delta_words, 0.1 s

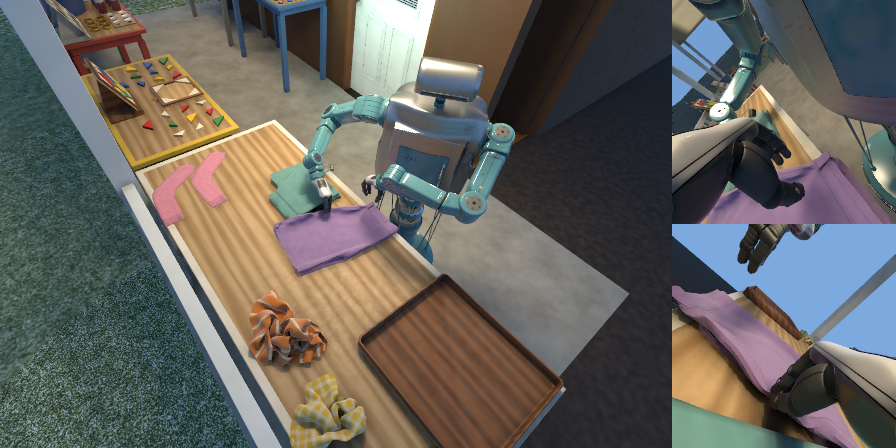R 6 1139 1022, 11 94 -32, 31 -34 -89, 0, tips 14 37 125, 21 50 125, 4 50 125. L 192 1038 1014, 0 100 0, 58 0 -82, 38, tips 15 -20 124, 21 -73 125, 4 -73 125. Base. Camera 1970, 3 77 64, 100 -4 0

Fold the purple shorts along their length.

R left 1 down 1 away 1 open 23t501488499i500518500m500515501 L close 1t500500500i500500500m500501500 B500500500
